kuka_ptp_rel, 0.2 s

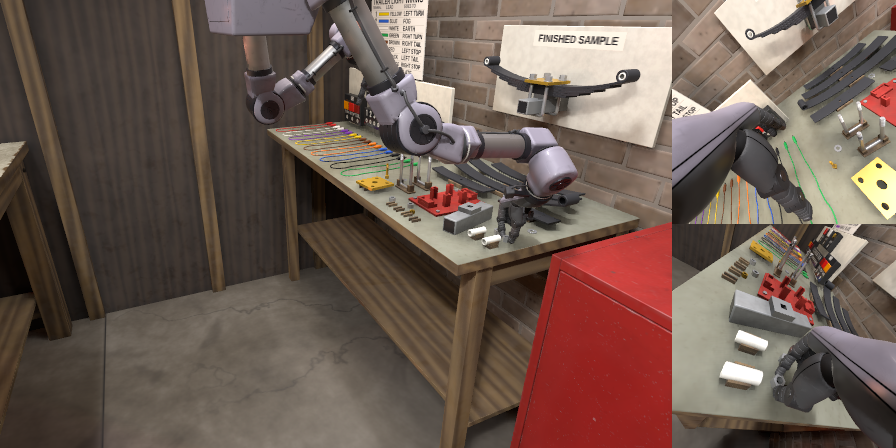R joints 21 11 63 47 -78 -82, 502 -267 875, -1 0 -100, 32 95 -1, 2, tips 13 34 124, 22 60 125, 5 43 71, -11 40 63, -27 38 57. L joints 1 9 129 7 -93 6, 440 298 1115, 0 0 -100, -100 0 0, 96, tips 15 12 123, 26 -105 124, 5 -106 125, -16 -106 122, -40 -102 103. Torso joints 730. Base. Camera -275 -989 1353, 37 83 -41, 91 -41 -1

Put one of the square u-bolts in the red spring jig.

R: GRIP(0.0)
R: SET_middle({middle_x 0.0, middle_y 0.0, middle_z -1.2})
R: SET_ring({ring_x 0.0, ring_y 0.0, ring_z -1.3})
R: SET_little({little_x 0.0, little_y 0.0, little_z -1.1})
